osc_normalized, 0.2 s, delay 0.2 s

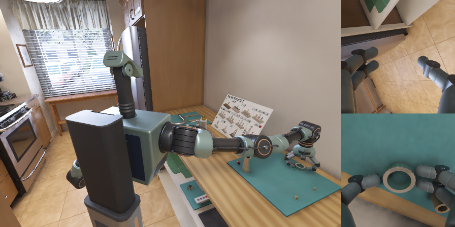R 489 -735 872, 6 -7 -100, 20 98 -6, 50, tips 0 -34 131, 12 32 131, -12 33 132. L 458 327 714, 69 13 -72, -71 -8 -70, 60, tips 0 39 145, 12 -38 147, -12 -38 146. Base. Camera -434 -426 1498, 84 40 -37, 42 -91 -5

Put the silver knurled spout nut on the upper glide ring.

[0.000, 0.000, 0.000, 0.000, 0.000, 0.000, 0.36, 0.000, 0.034, -0.005, 0.000, -0.039, -0.003, 0.000, -0.032, -0.007, 0.000, 0.000, 0.000, 0.000, 0.000, 0.000, 0.05, 0.000, 0.000, 0.000, 0.000, 0.000, 0.000, 0.000, 0.000, 0.000, 0.000, 0.000, 0.000]
